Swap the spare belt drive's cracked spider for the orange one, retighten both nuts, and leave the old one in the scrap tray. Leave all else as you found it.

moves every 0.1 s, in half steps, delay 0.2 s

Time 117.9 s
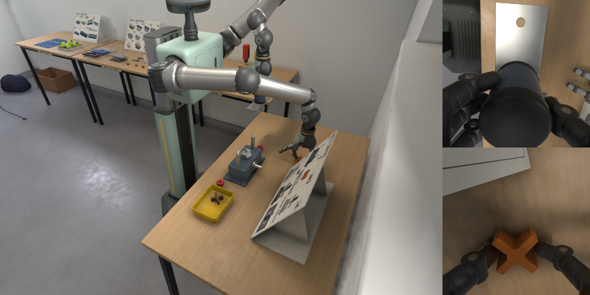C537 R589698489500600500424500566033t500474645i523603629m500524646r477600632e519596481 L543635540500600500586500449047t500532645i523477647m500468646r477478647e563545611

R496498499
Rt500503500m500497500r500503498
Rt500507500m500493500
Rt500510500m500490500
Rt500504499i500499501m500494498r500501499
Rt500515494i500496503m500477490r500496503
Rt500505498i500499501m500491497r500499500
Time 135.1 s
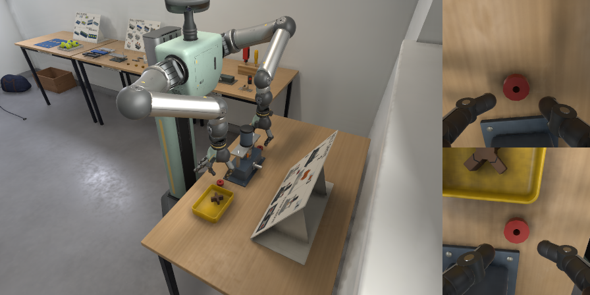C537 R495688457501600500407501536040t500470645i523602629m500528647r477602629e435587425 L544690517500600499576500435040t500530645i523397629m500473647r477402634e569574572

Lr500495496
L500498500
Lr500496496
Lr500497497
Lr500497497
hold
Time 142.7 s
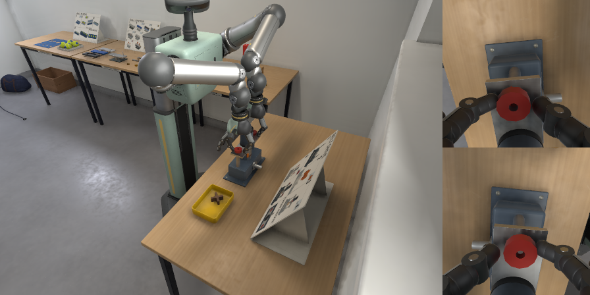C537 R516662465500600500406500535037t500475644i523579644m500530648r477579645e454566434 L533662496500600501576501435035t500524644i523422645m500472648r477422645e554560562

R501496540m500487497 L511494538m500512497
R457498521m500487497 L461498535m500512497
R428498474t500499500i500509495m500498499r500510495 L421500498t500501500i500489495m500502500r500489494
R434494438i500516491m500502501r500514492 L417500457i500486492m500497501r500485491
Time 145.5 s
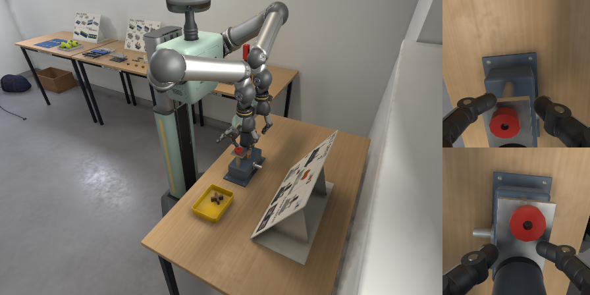C537 R516663472499600499407500536033t500474645i523602629m500525647r477601631e456565435 L536662503499600500576500435033t500526645i523400631m500475647r477398629e557558567

R485498439m500500501 L460502446
R537500479t500509499 L521504468t500489497
R567498534t500504499 L574498513t500495498
R560500577 L586496553t500498499
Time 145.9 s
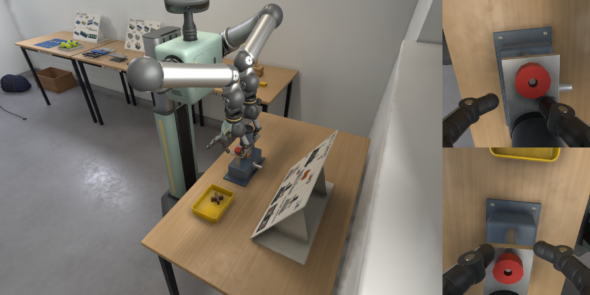C537 R512662460501600501407500536034t500472645i523602629m500524647r477601631e449567432 L527663493501600501576500435034t500528645i523400631m500476646r477398629e551559559

R513500568m500497499 L535496560
R458498525m500491498e472500493 L468498536m500507499
R427496466t500499500m500497499e423510478 L420500489
R433496428m500499500e414522477 L415502451m500501500
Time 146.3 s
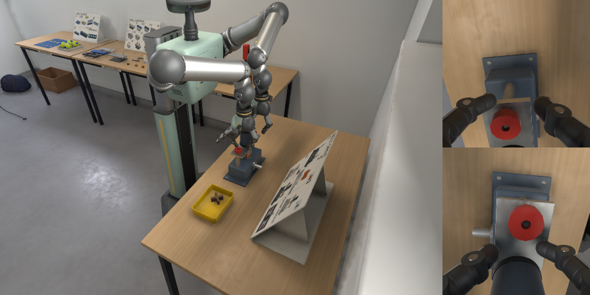C537 R516662472499600499407500536033t500474645i523602629m500525647r477601631e456565435 L535663503499600500576500435033t500526644i523400631m500475646r477398629e558558567

R483500438t500503500 L459502442t500497500
R535502478t500509499 L517502464t500489499
R569498533 L572494513t500495499e519494525
R566498575t500502500 L585494555
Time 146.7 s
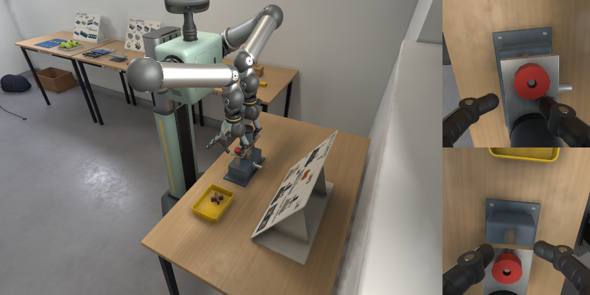C537 R512662460501600501407500536035t500472645i523602629m500524647r477601631e448567432 L527663492501600501576500435034t500528645i523400631m500476646r477398629e551560558

R516496564 L533496560
R460498524m500490498 L469498538m500508499
R427498466m500497499e423512478 L418500490m500502500
R427496430 L408500453t500501500
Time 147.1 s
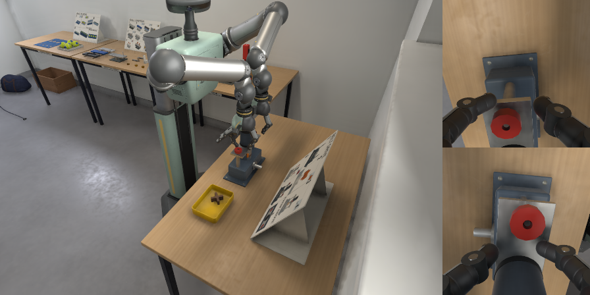C537 R516662472499600499407500536033t500474645i523602629m500525647r477601631e456565434 L535662503499600500576500435033t500525645i523400631m500475647r477398629e557558567

R451498445m500501500 L429500459
Rt500508498 L464502489t500488499
R499496504t500504499 Lt500493499
Rt500501499
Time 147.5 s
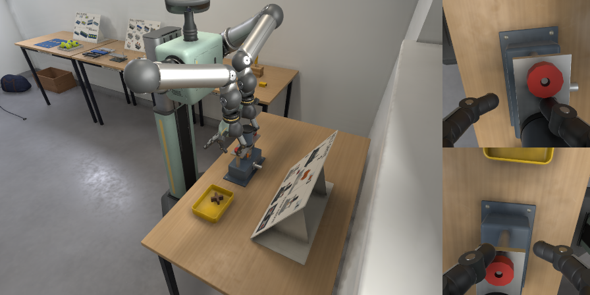C537 R505662461501600501407501536034t500473645i523602629m500524646r477601631e442569431 L522663495501600501576500435035t500529645i523400631m500476647r477398629e551559559

Lt500499500
hold
R495500498 Lt500501500
R497500497 L497498499
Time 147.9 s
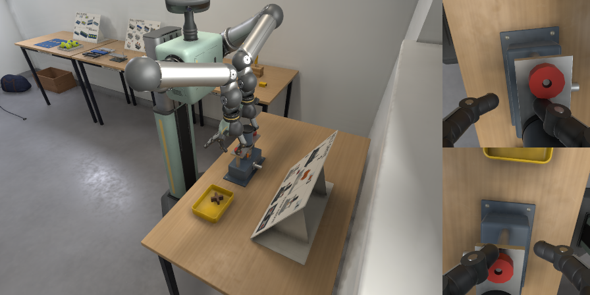C537 R507662462500600500407500536033t500474645i523602629m500524646r477601631e443568431 L523663496500600500576500435032t500525645i523400631m500476647r477398629e551559559

hold
hold
R534500499 L530498488
R564502501 L560498477
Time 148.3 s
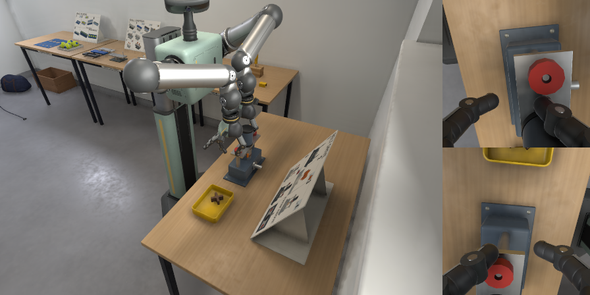C537 R506662461500600500407500536033t500474644i523602629m500524646r477601631e443569431 L523663496500600500576500435033t500526645i523400631m500476647r477398629e551559559

R571504535 L579500509e521496524
R555504568 L575500546
R511498564m500492499 L528498558
R461500528m500486498e472500493 L470500542m500512498
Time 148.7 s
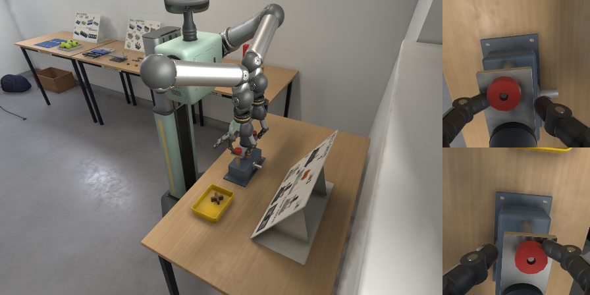C537 R519663467499600500407499536044t500474644i523602629m500536648r477601631e459566435 L536663497500600501576501435043t500526645i523400631m500466648r477398629e555559564

R430498473m500495499 L425502496m500504499
R435494434m500499500 L417502455
R484498440t500502500 L462502445
R535500478t500507499 L519502464t500490499m500499500
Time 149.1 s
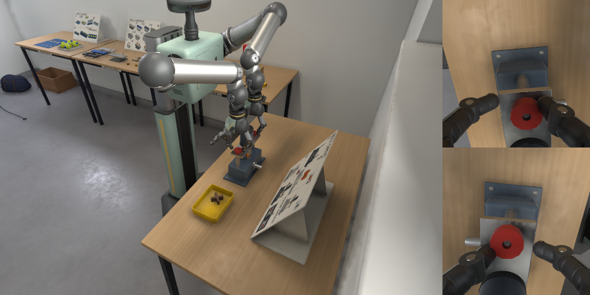C537 R510663464501600500406501535038t500468645i523602629m500524646r477601631e447568432 L528663498500600500577499436041t500535646i523400631m500476646r477398629e553559561

R567500536t500503500e582480524 L572494511t500495499
R567500577 L581492552t500498500e537486553
R517496568 L532494561
R463496528m500488498 L469496540m500510498
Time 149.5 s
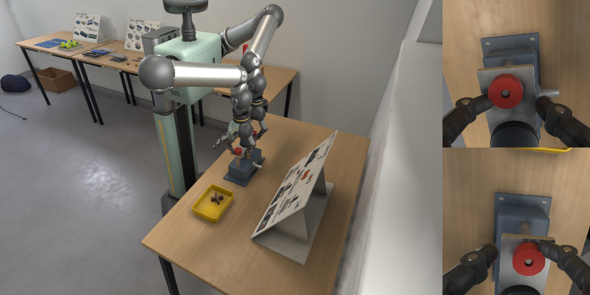C537 R519663467499600500407499536043t500474645i523602629m500534648r477601631e459565435 L536663497500600501576501435041t500526645i523400631m500467648r477398629e555559564

R429496467m500496499 L423502491m500504500
R433494428m500499500 L417502450m500501500
R483496438 L463502441
R533498478t500506499 L526500464t500490498
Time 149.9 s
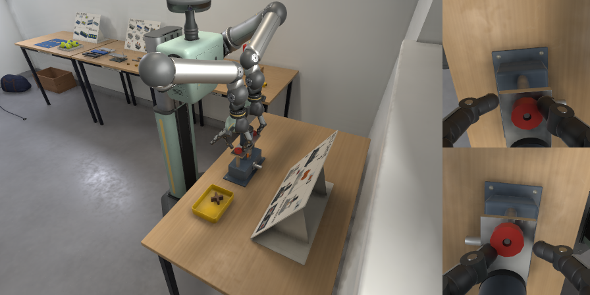C537 R510662464501600500406501535038t500468646i523602629m500524646r477601631e447568432 L528663497500600500577499436041t500535646i523400631m500476647r477398629e553558561

R568498538e580478523 L578494511t500496499
R567500577e589476531 L585494551e537488551
R515500569 L535496560
R458500525m500489498 L473498537m500513498
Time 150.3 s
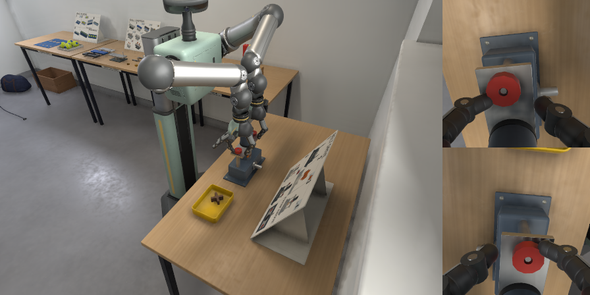C537 R519663468500600500407500536042t500474645i523602629m500534648r477601630e459565435 L537663497500600501576501435044t500526645i523400631m500465648r477398629e555558564

R423498467m500497499 L423502491m500504499
R429494429 L414502452m500501500
R481498439 L461502443
R535500479t500508498e537490510 L524502466t500493499
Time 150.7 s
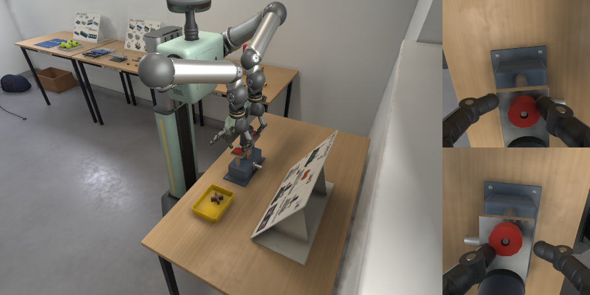C537 R510662464501600500406501535040t500467646i523602629m500524646r477601630e446569431 L528663497500600500577500436038t500532646i523400631m500476646r477398629e552558561

R570498537 L577496514t500497500
R567500577t500501500 L585494557t500499500e540488554
R516500566 L538496567e526484544
R462500526m500491499 L472498541m500513498
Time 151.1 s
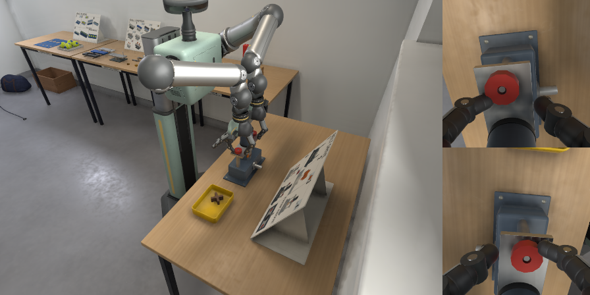C537 R518663468500600500407500536041t500474645i523602629m500532648r477601630e458566435 L537663496500600501576501435044t500526645i523400631m500464648r477398629e555558564

R429498465m500497500 L423502491m500504499
R430494427m500499500 L415502451m500501500
R482496436 L466502444
R534500476t500508498e532492508 L522502465t500492498
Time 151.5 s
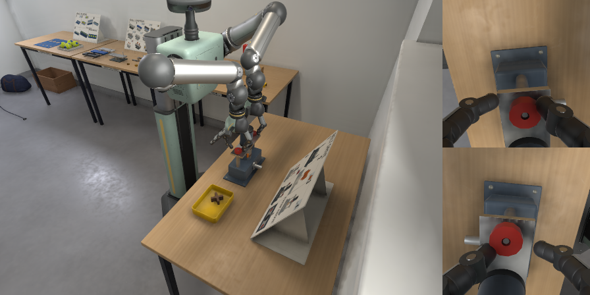C537 R510662465501600500406501535039t500467646i523602629m500524646r477601630e447569431 L529663497501600500577499436039t500533646i523400631m500476646r477398629e552558561

R567500534t500503499e580478523 L574496513t500497499
R564502575e588482527 L585494555
R515502567 L538496567
R464500529m500489498 L473498545m500513497
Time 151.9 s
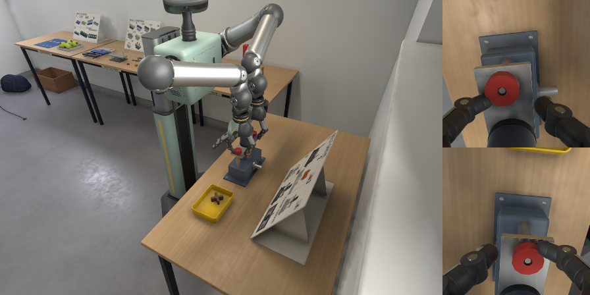C537 R518663467499600500407499536043t500474645i523602629m500534648r477601630e458566435 L537663496500600501576501435044t500526645i523400631m500464648r477398629e555559564

R430498469m500496499 L420500496m500505499e473498471
R434496430502498499500m500499500 L412500454501498497500m500501500e455504444
R486500446500486500500 L468500450500488500500t500498500e476512462
R536502488500474500500t500507499 L523504473501478502500t500490499i500497497
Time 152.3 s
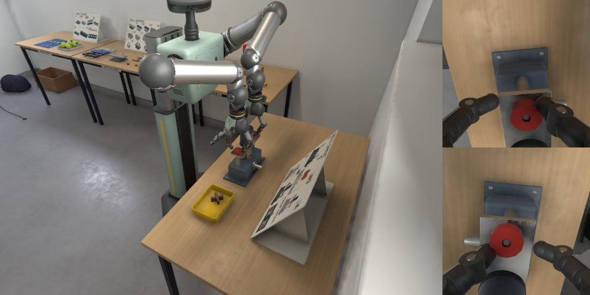C537 R510663464500600500406500535039t500468646i523602629m500524646r477601630e447569431 L529663498501600500578499437041t500535646i523399631m500476646r477398629e552558562

R541500520498468501500 L543502508498470501500
R517500532498470501500 L525500529498470501500t500498500
R497498522498484501500t500501500 L503498522498482501500
L496498506500494500500
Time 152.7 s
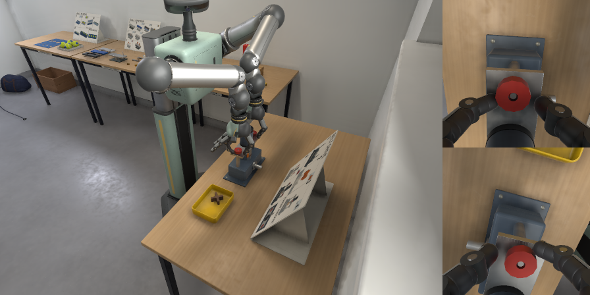C537 R515664465500600500401500514034t500474645i523602629m500526647r477601630e452568433 L532664497500600500588500453034t500526645i523400631m500474647r477398629e555560562

hold
hold
hold
R502498506500498500500
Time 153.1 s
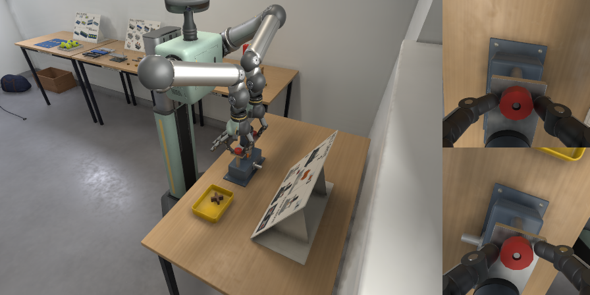C537 R514664465500600500401500512033t500474645i523602629m500525647r477601630e452568433 L532664497500600500590500456033t500526645i523400631m500475647r477398629e555560562

L500498506
L500498506
L500498506
L499498504
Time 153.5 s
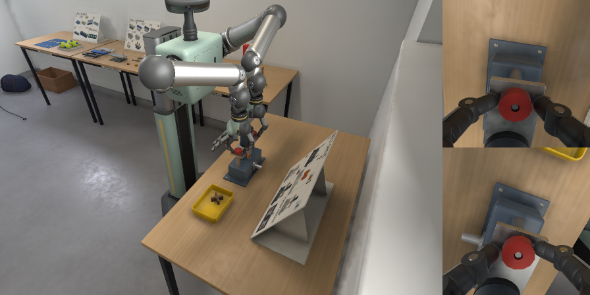C537 R514664465500600500401500511033t500474645i523602629m500525647r477601630e453568433 L532664497500600500590500456033t500526645i523400631m500475647r477398629e556560563

hold
hold
R498498507t500503500m500496500r500501499 L496498501t500496500i500498498m500504500
R497496510t500505500m500499500 L496496499t500495500m500505500
Rt500505500 Lt500495500m500505500
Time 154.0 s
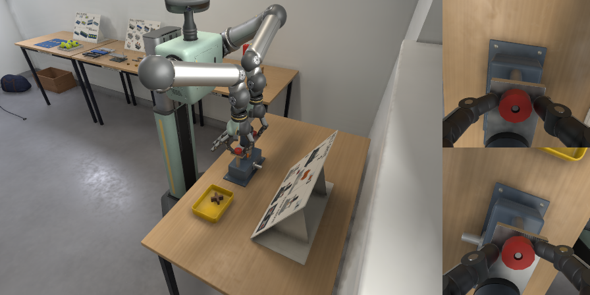C537 R514664466500600500401500511032t500475645i523602629m500524647r477601630e453567433 L532663498500600500590500455032t500525645i523400631m500476647r477398629e556560563

Rt500501500m500499500 Lt500494498m500508497
Rt500512496i500498502m500481494r500500499 Lt500482493i500500499m500527488r500504503
R497498503500502500500t500523490i500494505m500464483r500498502 L499498503500502500500t500471486i500503502m500542476r500506505
R497498503500510500500t500532483m500454471r500495504 L499498503500510500500t500468483i500505504m500545471r500506505
R499496504500520500500i500494505m500456472r500494504 L498496501500520500500t500468483i500505504m500545471r500506505
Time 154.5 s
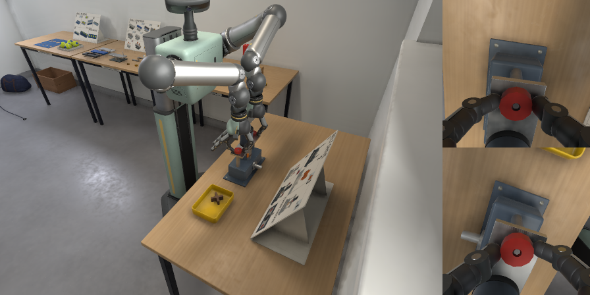C537 R514663466500600500401500512026t500478645i523602630m500521646r477599632e453567433 L532663497500600500589500455025t500523645i523402633m500479646r477400631e555560563

R499496504500536500500t500532483i500494505m500456472r500494505e503496503 L498496501499536498500i500503502m500545472r500507505
R499496504500550500500i500493505r500493505 L497496503497550499500t500469484i500502501r500507504
R499496504499556498500i500493505m500455472r500493504 L498496505498554501500i500502501r500507504
R499496504500552500500i500494504r500495503 L499496504500552500500i500504502r500507504e487484498
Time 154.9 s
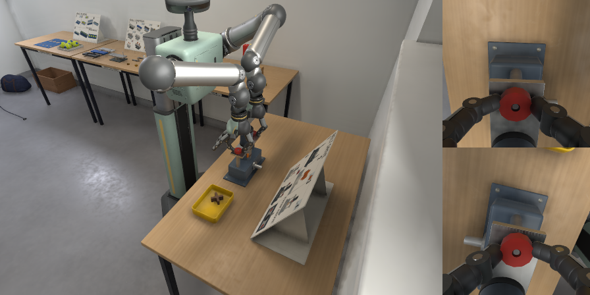C537 R514664466500600500405500532024t500479644i523594636m500520646r477592637e453567433 L532664497500600500578500438024t500521644i523409639m500480646r477408637e554558563

R499496504500544500500i500494504r500496502 L498494505500546500500i500505503r500506503
R499496504500534500500t500531484i500496502r500495503 L498494505499534498500i500505503r500506503
R499494504499520498500 L498496505500520500500i500505503r500505503
R499496504497510499500 L498496507500510500500
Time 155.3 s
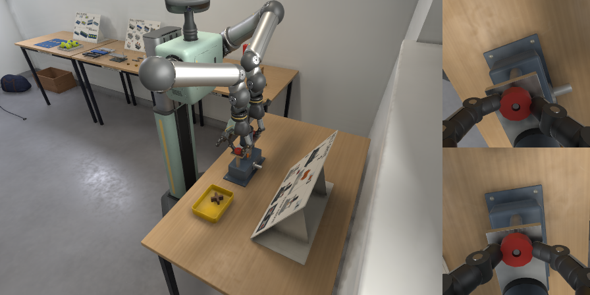C537 R514664466500600500422500562024t500479644i523587641m500520646r477586641e453568432 L532663497500600500552500415024t500521644i523414641m500480646r477416641e552556563

R499496504498506501500i500497502r500498501 Lr500504502
R499494504500504500500i500496502
hold
hold
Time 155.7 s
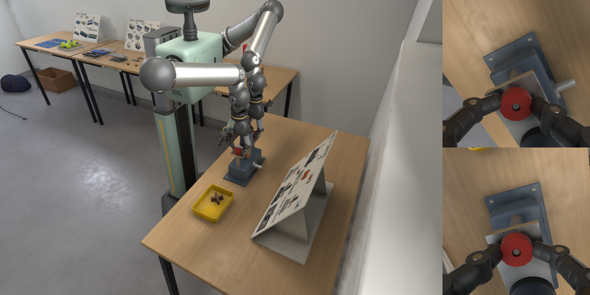C537 R514664466499600500426500567024t500479644i523584643m500520646r477581644e453568432 L532663497500600500547500412024t500521644i523418644m500480646r477421644e552556563

R498496505t500517494i500501500m500474490 Lt500483494m500526489
Rt500501500i500502499m500499500 L498498507t500499500m500501500r500499500
Rt500499500m500501500 Lt500501500m500499500
L498496505
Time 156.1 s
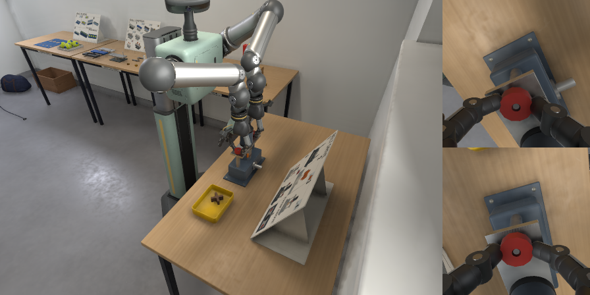C537 R514663466500600500426500567026t500478645i523582644m500521647r477581644e453568432 L532663497500600500547500412025t500523645i523418644m500479646r477421644e552555563

Rt500500499 Lt500499499
Rm500500499 Lt500499499m500499500r500501500
Rt500497499i500501499m500505500r500502499 Lt500503499i500499499m500495500r500499499
Rt500494500i500510494m500508500r500511493 L499498503t500506499i500489493m500494500r500488493
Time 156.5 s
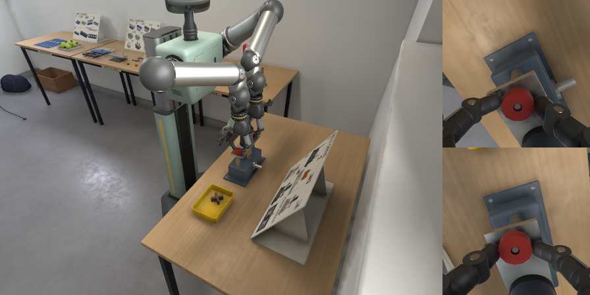C537 R514663466500600500426500568030t500475645i523583643m500522646r477581644e453568432 L532663498500600500547500412029t500525645i523418644m500478646r477421644e552555563

Rt500493500i500513491m500506500r500513492 Lt500507500i500485490m500494500r500483490
Rt500496500i500514490m500503500r500513491 Lt500504500i500487491
Ri500511492r500512491 Lt500501501i500489492r500490494
R499496504r500509493 L498500501i500493494r500493495
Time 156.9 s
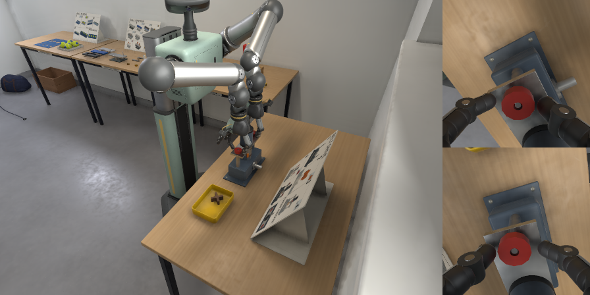C537 R514663466500600500427500568042t500470644i523594636m500529646r477593637e453568432 L532663498500600500547500412041t500531644i523405636m500472646r477407636e552555563

Ri500504497r500506495 Li500495496r500494495
Ri500502498 L499498503
Ri500501499 Lr500496496
Rr500501499
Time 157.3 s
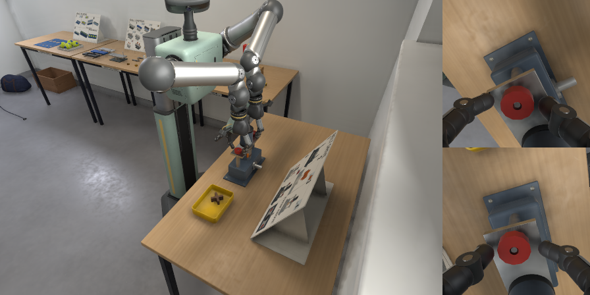C537 R514663467500600500426500568042t500469644i523602630m500529646r477602630e453568432 L532663497500600500547500412042t500531645i523397629m500471646r477401633e551556562

R499490503t500496500i500502498m500504500 L501490502t500504500m500496500
R499476503t500492500m500508500 L499474504t500507500m500493500
R498464501t500489500m500511500 L499464509t500510500m500490500
R497460497500498500500t500488500m500512500e486474509 L500460513500498500500t500512500m500489500
R492458482500490500500t500488500m500512500e473464514 L505458526500490500500t500512500m500488500
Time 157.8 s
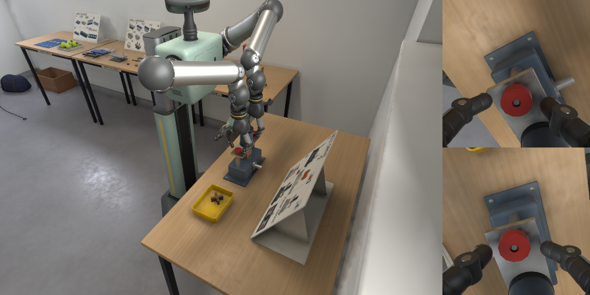C537 R514660466500600500426500568051t500465644i523601631m500534646r477602629e451567433 L532660498500600500547500412050t500534645i523398629m500467646r477401632e551553564

R486450458500480500500t500487500m500512500e457472511 L511452549500482500500t500513500m500488500
R477444440500474500500t500487500m500512500e446488502 L515448569500474500500t500513500m500488500
R471444429498470501500t500487500m500511500e445484506 L515448580500470500500t500513500m500488500
R472450431498470501500m500508500e455478511 L512454578500470500500t500510500m500491500
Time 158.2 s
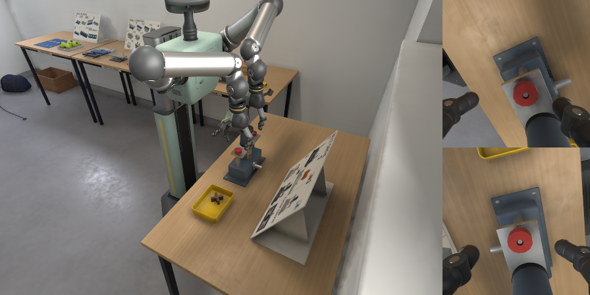C537 R511650459500600500420500560080t500451645i523601631m500548646r477602629e442561435 L534650505500600500555500417077t500548645i523398629m500453647r477401632e554547576

R476458436498472501500e465486508 L512458576500472500500
R481468450498478501500e478496503 L509466563500478500500
R486478465498484501500e488498502 L507476544503484501500
R493488479500490500500 L503486527503490501500
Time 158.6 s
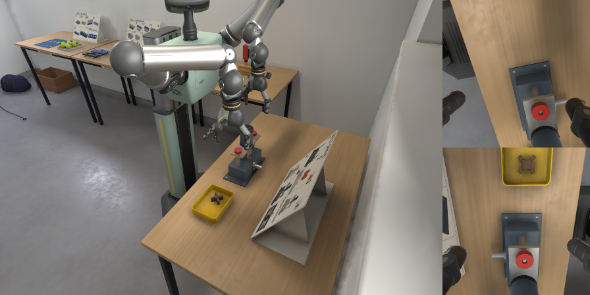C537 R506640445501600500409501541099t500441645i523601631m500558647r477602629e432559436 L537640521501600499572499431098t500558645i523398629m500442647r477401632e558543593

hold
R498498501 L499498504
hold
R499498504498500501500
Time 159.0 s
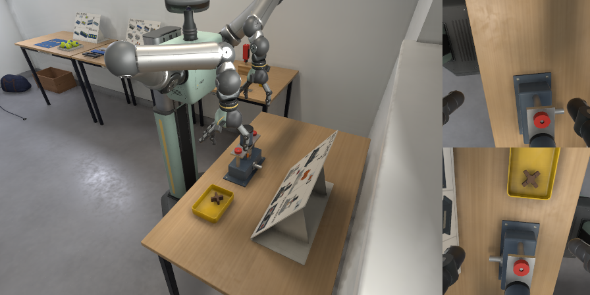C537 R505638440501600500406500535100t500441645i523601631m500558647r477602629e431559436 L537638526500600500576500435099t500559645i523398629m500442647r477401632e559542596

R499498504
hold
hold
hold
